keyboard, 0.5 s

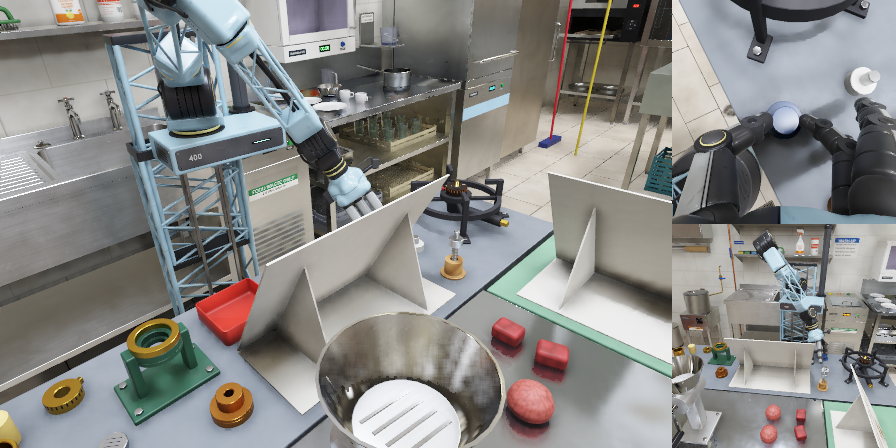R 74 561 1034, 50 87 6, 23 -6 -97, 33, tips 0 -26 174, 30 100 175, 0 30 179, -30 95 176. Camera 587, -2 48 88, 100 5 0

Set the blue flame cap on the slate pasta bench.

> z4 thumb 0 -28 11 middle 0 48 23
